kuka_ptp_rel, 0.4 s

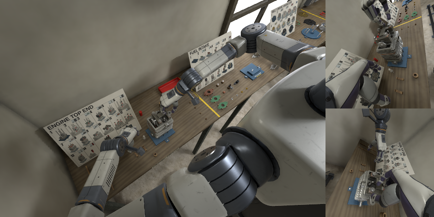R joints 74 23 -105 106 54 -40 26, 430 69 242, 0 0 -100, 33 94 0, 15, tips 22 25 125, 21 67 126, 7 44 74, -10 40 66, -21 39 60. L joints 19 72 -55 109 72 -29 -20, 417 297 170, 0 0 -100, -67 74 0, 81, tips 15 2 124, 24 -95 125, 6 -95 125, -10 -40 66, -22 -39 59. Torso joints 940. Base. Camera 88 344 950, 44 -31 -84, -58 -82 0

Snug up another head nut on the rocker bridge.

R: PTP_REL {A1 3.90, A2 -2.19, A3 -1.74, A4 -9.25, A5 19.42, A6 5.27, A7 -21.70}
L: PTP_REL {A1 -0.03, A2 0.07, A3 0.01, A4 0.08, A5 -0.04, A6 0.04, A7 0.06}
